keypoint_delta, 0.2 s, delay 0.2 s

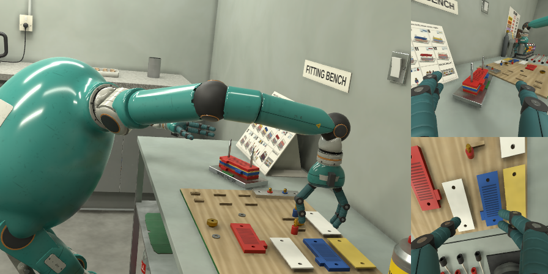R 334 470 1184, 0 100 0, 100 0 6, 66, tips 0 -42 146, 12 41 147, -12 41 147. L 33 454 1880, 84 8 -54, -54 0 -84, 126, tips 0 75 145, 12 -74 147, -12 -74 147. Base. Camera 583, 3 24 97, 99 -11 0

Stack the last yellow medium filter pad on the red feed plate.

R500500499505501501496501500t500499500i500500500m500500500 L513499511487501495500501487 B490472526
